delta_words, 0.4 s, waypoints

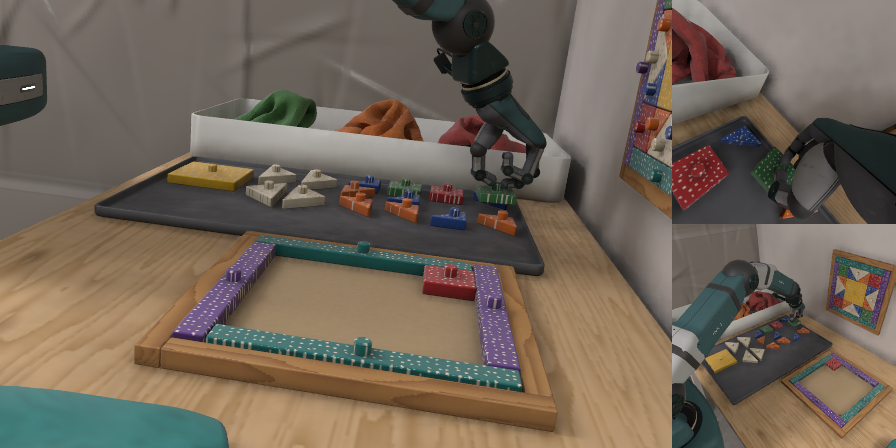R 245 199 919, -11 99 11, 99 10 8, 1, tips 17 33 107, 18 56 109, 7 43 69. Base. Camera 1033, 3 28 96, 100 -9 0

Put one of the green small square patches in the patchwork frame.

R left 15 up 24 near 33 tipnear 1 close 1t500502499i500497499m500500500 B500500500
